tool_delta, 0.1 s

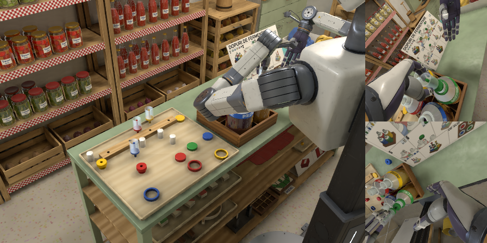R 489 693 1407, -48 33 -81, -1 92 39, 96, tips 15 -12 123, 21 106 124, 4 106 125, -13 107 122, -28 104 102. L 341 695 1259, 5 100 2, 4 2 -100, 27, tips 15 -23 124, 25 -68 125, 6 -63 125, -10 -43 56, -22 -42 51. Base. Camera 963, 0 61 80, 100 0 0

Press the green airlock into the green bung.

R500500500 L500500502500500500485t504473492i497517495m500510495r499500500l501500500 B500500500
